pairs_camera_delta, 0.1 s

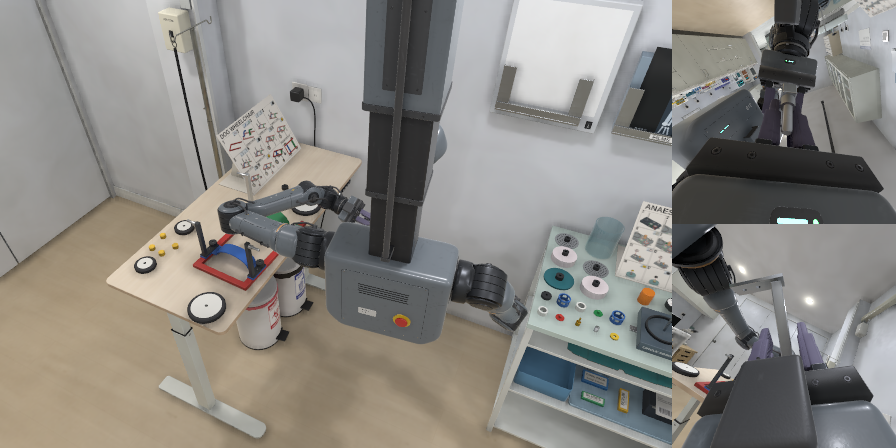R 151 -1 1666, -69 -49 -52, 52 -85 11, 37. L 133 -3 1727, 80 44 -40, 52 -85 11, 15. Base. Camera 2228, -1 -75 -66

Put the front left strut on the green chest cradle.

R: position x=-4 y=-3 z=-3 grip=-37 | L: position x=+0 y=+0 z=+0 rotation rx=-0.1 ry=+0.0 rz=-0.1 grip=-15 | base forward=+0 left=+0 turn_left=+0.0
